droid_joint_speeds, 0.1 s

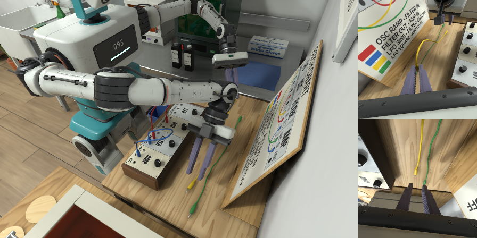R joints 101 3 -118 64 93 -104 -31, 529 -179 80, -4 -62 -78, 100 -6 0, 28. L joints 95 68 -100 112 104 -38 -20, 524 172 129, 42 -61 -68, -83 -56 -2, 10. Torso joints 360. Base. Camera 684 -511 657, -38 62 -69, 87 49 -4

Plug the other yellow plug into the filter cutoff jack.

[-0.03, -0.11, -0.03, -0.09, -0.03, -0.06, 0.02, 0.78, -0.05, 0.10, -0.04, 0.14, -0.18, 0.27, 0.14, 1.00, 0.000, 0.000, 0.000, 0.00]
